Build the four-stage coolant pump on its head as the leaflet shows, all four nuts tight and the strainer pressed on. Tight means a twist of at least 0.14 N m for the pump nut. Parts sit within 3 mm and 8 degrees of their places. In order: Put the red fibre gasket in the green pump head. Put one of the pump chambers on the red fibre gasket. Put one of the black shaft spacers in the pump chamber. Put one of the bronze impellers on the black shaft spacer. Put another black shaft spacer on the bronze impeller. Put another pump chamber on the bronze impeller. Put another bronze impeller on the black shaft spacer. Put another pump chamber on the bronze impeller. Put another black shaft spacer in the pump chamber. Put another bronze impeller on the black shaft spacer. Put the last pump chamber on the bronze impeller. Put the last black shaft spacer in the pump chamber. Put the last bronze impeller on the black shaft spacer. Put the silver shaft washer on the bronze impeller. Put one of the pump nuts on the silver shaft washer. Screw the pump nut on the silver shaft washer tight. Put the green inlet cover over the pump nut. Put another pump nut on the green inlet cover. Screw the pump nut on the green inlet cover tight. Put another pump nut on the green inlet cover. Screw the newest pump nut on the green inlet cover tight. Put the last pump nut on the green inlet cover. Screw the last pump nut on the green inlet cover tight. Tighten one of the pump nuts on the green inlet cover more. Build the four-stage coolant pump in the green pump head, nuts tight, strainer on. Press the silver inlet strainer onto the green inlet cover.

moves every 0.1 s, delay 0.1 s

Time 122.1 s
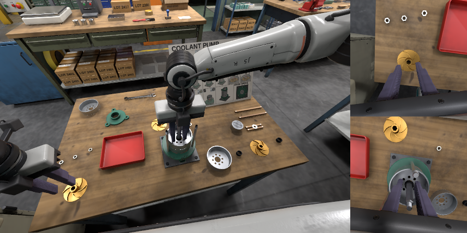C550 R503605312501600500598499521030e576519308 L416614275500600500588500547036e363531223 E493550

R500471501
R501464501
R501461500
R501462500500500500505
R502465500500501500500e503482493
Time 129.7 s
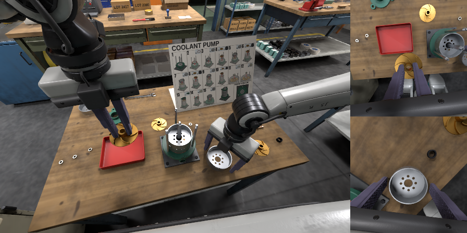C550 R541624300500600499568499426106e609526293 L469574298499600500596501527021e398503275 E493550

L534499515
L534500515500501500500e533496516
L534500514500502499500
L533500514501502499500
L533501514
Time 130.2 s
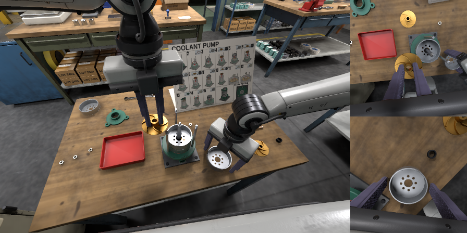C550 R541624300500600499568499427106e609526293 L488574306499600500597501524021e417502285 E493550

L533501514501501500500
L526506511
L516512507500501499500
L507515503
L502514501
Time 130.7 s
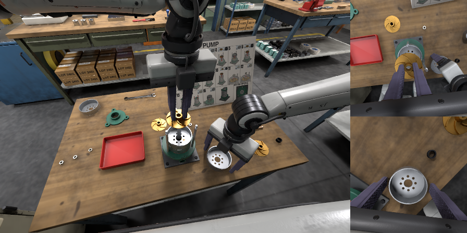C550 R541624300500600499568499427106e609526293 L503577312499600500598501522021e432505290 E493550

L500508500
L499502500
hold
hold
L501501499e502496498
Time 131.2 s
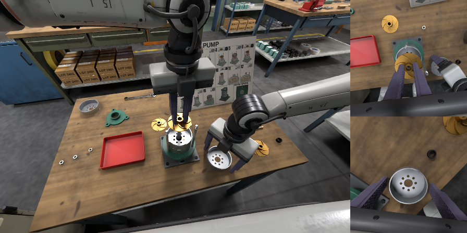C550 R541624300500600499568499427106e609526293 L503581313500600500598500522021e432507291 E493550

L501502499
L501503499
L500504499
L500505499
L500504500
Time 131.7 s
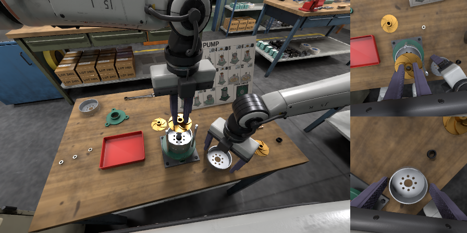C550 R541624300500600499568499426106e609526293 L504582312500600500598500522021e432506290 E493550

L500502500
hold
hold
L500501500
L499502501
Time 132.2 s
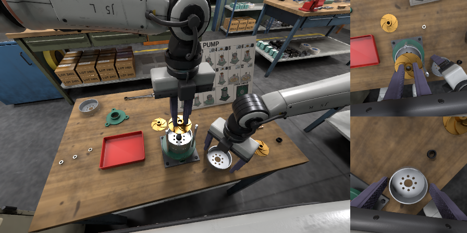C550 R541624300500600499568499426106e609526293 L504583312500600500598500522021e432507291 E493550

L499502501
L500502500
L500502500
L500502500
L500502500
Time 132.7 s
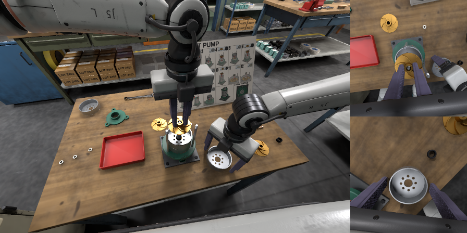C550 R541624300500600499568499426106e609526293 L503585312500600500598500522021e432507291 E493550

L500503500
hold
hold
hold
L500503500
L500508500
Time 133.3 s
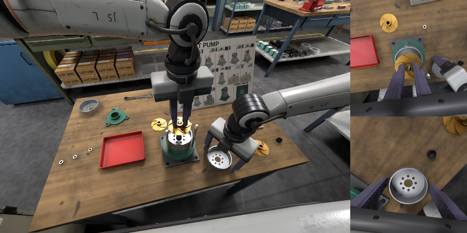C550 R541624300500600499568499427106e609526293 L503586312500600500598500522021e432508291 E493550

L499514500
L499517500
L499518500
L499518500
L499517500
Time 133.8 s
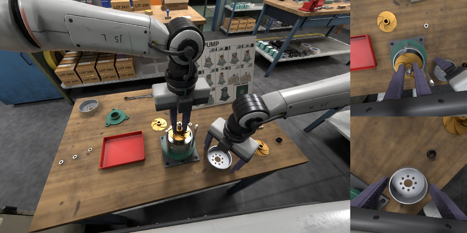C550 R541624300500600499568499427106e609526293 L503594312500600500598500522021e432511293 E493550

L499515500
L499512500
L500508500
L500506500
L500504500
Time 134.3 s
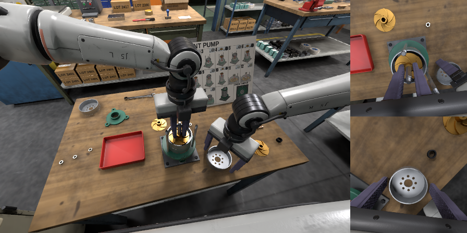C550 R541624300500600499568499426106e609526293 L503601312500600500598500521021e433515294 E493550

L500502500
hold
hold
L500500500500500500511
hold
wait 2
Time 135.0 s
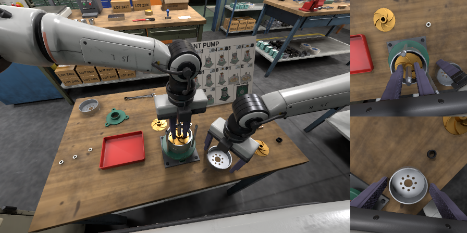C550 R541624300500600499568499426106e609526293 L503602312500600500598500522032e433516294 E493550

hold
hold
L500496500
L500488500
L500477500
L499467500
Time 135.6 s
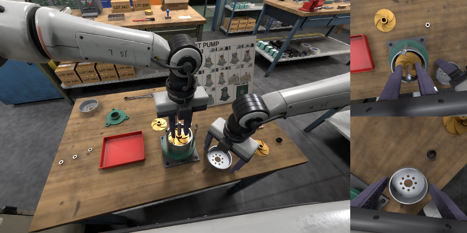C550 R541624300500600499568499427106e609526293 L503598312500600500598500522032e433515294 E493550

L500462500
L501462500e502480493
L497469505500503501500
L491479514500507501500
L484489522500511500504
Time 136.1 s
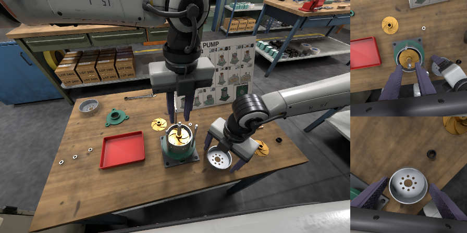C550 R541624300500600499568499426106e609526293 L502580314499600501598500518032e432506291 E493550

L480496528500514500500
L478500531500515500500
L478501531500515500500
L478500531500515500500
L478499531501515501500
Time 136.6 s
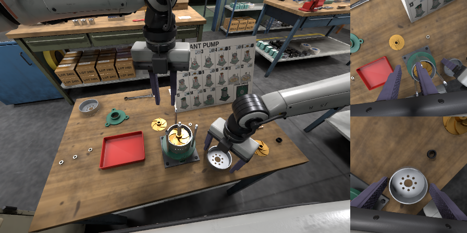C550 R541624300500600499568499427106e609526293 L491578330500600500600500491036e427510291 E493550

L480502529501514501500
L482507526500513500500
L487517518500509500500
L494528508501504501500
L498536502e497513503
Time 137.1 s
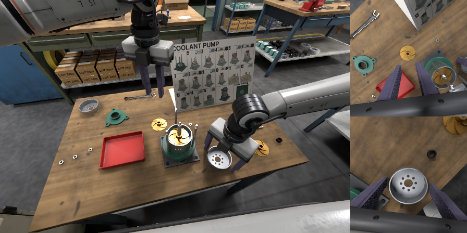C550 R541624300500600499568499427106e609526293 L482583343500600500595500470036e426516293 E493550

L499538500
R500500500500500500482 L499538500
L499540500
R500500501 L499540500
L500539500
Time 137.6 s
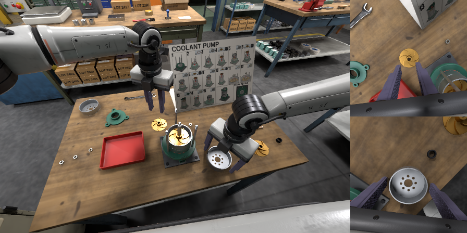C550 R541624300500600499568499427105e609526293 L481605343499600500595501470036e425525295 E493550

L501537500
L500535500
L500528500
R500500500500500500497 L500520500
L500513500
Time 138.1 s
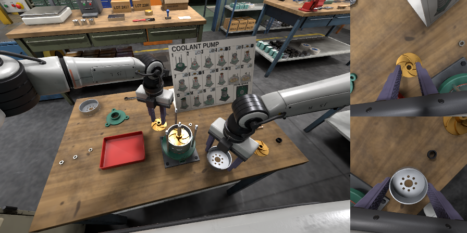C550 R541625300500600499568499427090e609526293 L481624343499600500595501470036e426537296 E493550

hold
hold
hold
R500492500500498500500
R500483500500496500500
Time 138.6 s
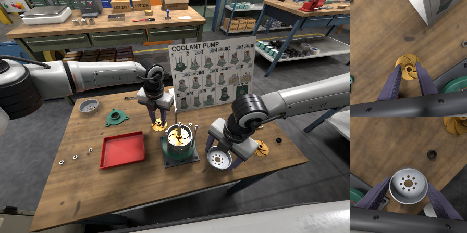C550 R541624300500600499568499427090e609526293 L481626343499600501595501470036e427538296 E493550

R500473500500494500500
R500466499500491500500
R501463499500490500500
R501464499500491500500
R500464500500491500500
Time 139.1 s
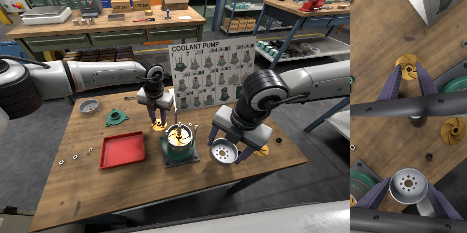C550 R541606300500600500579500439090e613519288 L481626343499600501595501470036e426538296 E493550

R500463502500490499500e501483492
R499463502500490499500 Le500497500
R498463501500490500500
R499464500500491500500
R499465500500491500500
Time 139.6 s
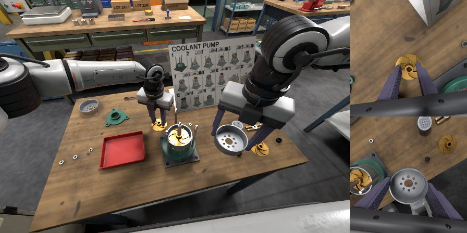C550 R541587300501600500589499454090e614512284 L481626343500600501595501470036e427537296 E493550

R495469502500490500500
R489475504500489500500
R480484506500487499500e480486511
R472491508500486500500
R467495509500485500500
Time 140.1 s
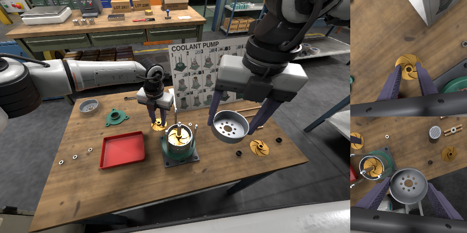C550 R533573303501600500597499477090e606504287 L481625343499600501595501470036e427537296 E493550

R466498510500485500500
R466499511500485500500
R466499511501485501500e468496516
R466499511501485501500
R466498510500485500500
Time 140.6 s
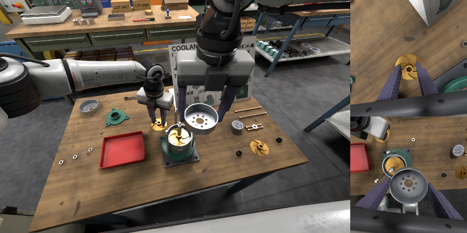C550 R516573308501600500600499503090e591502296 L481626343499600501595501470036e427537296 E493550

R471501509500487500500
R478504507501491501500
R488508504501495501500
R497510501e497502502
R500507500
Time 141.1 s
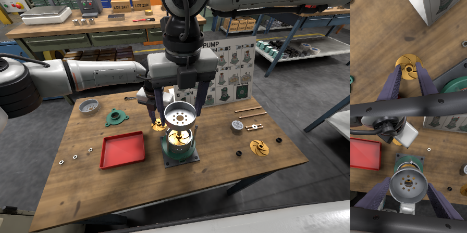C550 R504577312501600500598499521090e578504302 L481626343499600501595501470036e427537296 E493550

hold
hold
R500503500
R500508501
R500514501
R500517501
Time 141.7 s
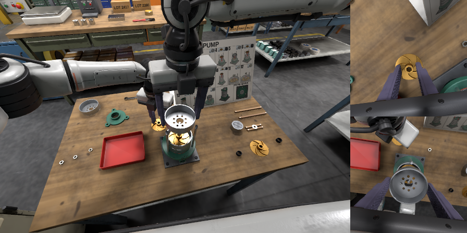C550 R504579312501600501598499521090e578505303 L481626343499600501595501470036e427537296 E493550

R501518500
R501518499
R500518499
R500517500e498505502
R500516499
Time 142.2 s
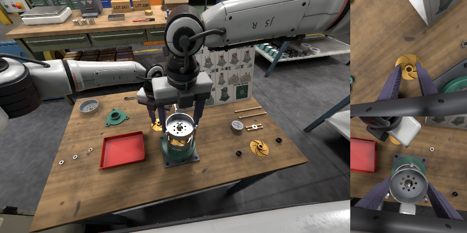C550 R504590312501600501598499521090e577510305 L481626343499600501595501470036e427537296 E493550

R500513500
R500510500
R500507500
hold
R500500500
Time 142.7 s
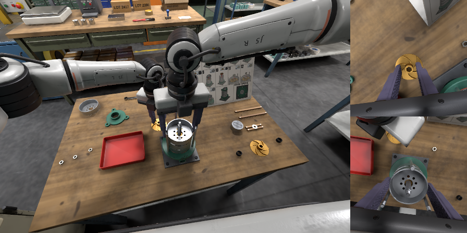C550 R504597312501600501598499521090e577513306 L481626343499600501595501470036e427537296 E493550

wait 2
R500500500
R499500500
R499500500
R499501500500500500505
R500501500
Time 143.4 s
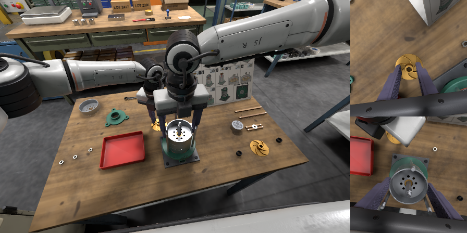C550 R504597312501600501598499521090e576513306 L481626343499600501595501470036e427537296 E493550

hold
hold
R500501500500500500505
hold
R500500500
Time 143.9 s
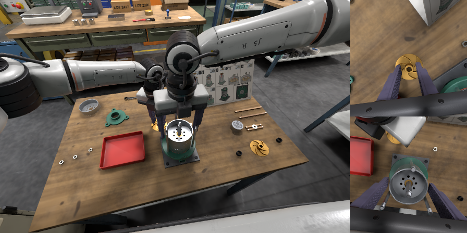C550 R504598312501600500598499521100e576513306 L481626343499600501595501470036e427537296 E493550

hold
hold
R500492500
R500482500
R500473501
R500467501
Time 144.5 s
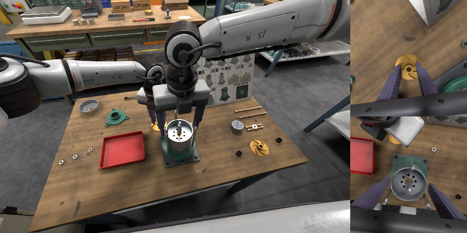C550 R504590312500600501598499521100e577510305 L481626343499600501595501470036e427537296 E493550

R502466500e503483492
R507470499500500500490
R517480499
R527491498500500499480
R533497497
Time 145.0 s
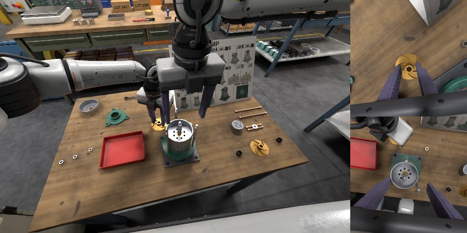C550 R511577312501600501598499521080e585505300 L481625343499600501595501470036e427537296 E493550

R536500496499500500490
R537502496e535504485
R537503495500500499490
R536503495500500499500
R535505495500500499495
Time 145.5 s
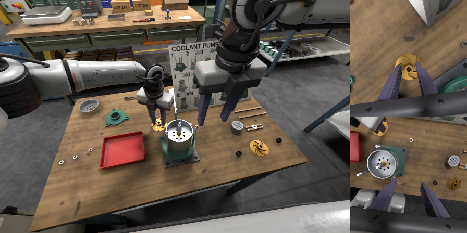C550 R529578310500600501598499521060e600507294 L481626343500600501595501470036e427537296 E493550

R532512496
R529520496499500500494
R528524496499500500500
R528524497500500499495
R528525498
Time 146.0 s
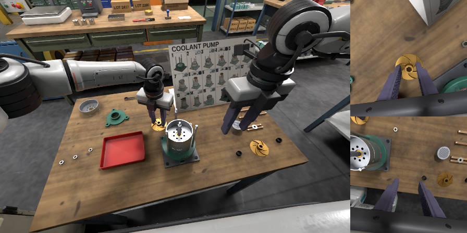C550 R546587307500600500598500521044e616516284 L481626343500600501595501470036e427537296 E493550

R527525498500500500495e519515480
R527526497
R526526497500500500497
R520528498500500499500
R513531499
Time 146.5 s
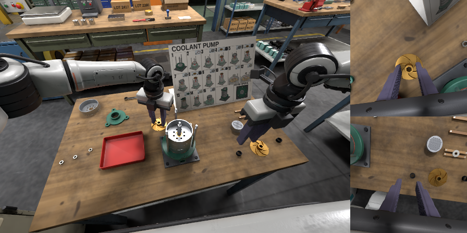C550 R561602306500600500598500521036e626526273 L481626343499600501595501470036e427537296 E493550

R506534500
R502535500
R500532501
R499528501e496504507
R500522501
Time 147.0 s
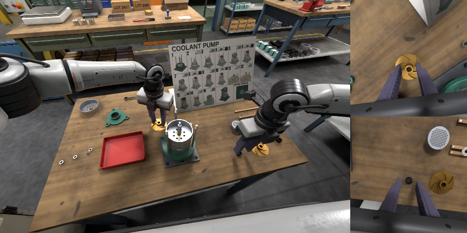C550 R563620306501600500598499521036e627532273 L481625343499600501595501470036e427537296 E493550

R501514501
R501507500
hold
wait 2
R499500500500500500492
hold
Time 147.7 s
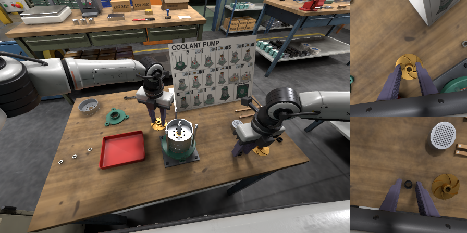C550 R563625306501600500598499521036e626532274 L481624343499600501595501470036e427536296 E493550

R500499499
hold
hold
hold
R500500500500500500490
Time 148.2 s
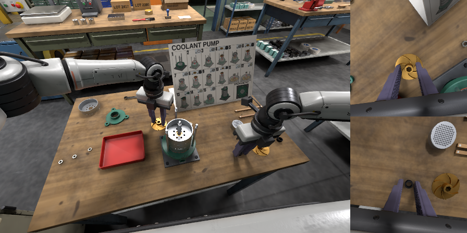C550 R563624306501600500598499521028e626532274 L481624343499600501595501470036e427536296 E493550

hold
hold
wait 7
R500492500
R500483500
R500474499
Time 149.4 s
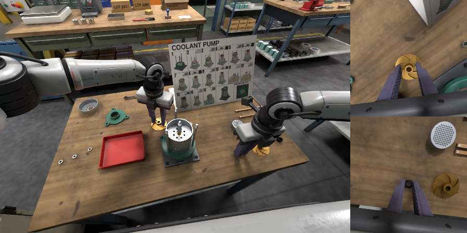C550 R563623306501600500598499521020e626532274 L481624343499600501595501470036e426536296 E493550

R500467499
R499464500
R497464500
R492465501e496485504
R487467502
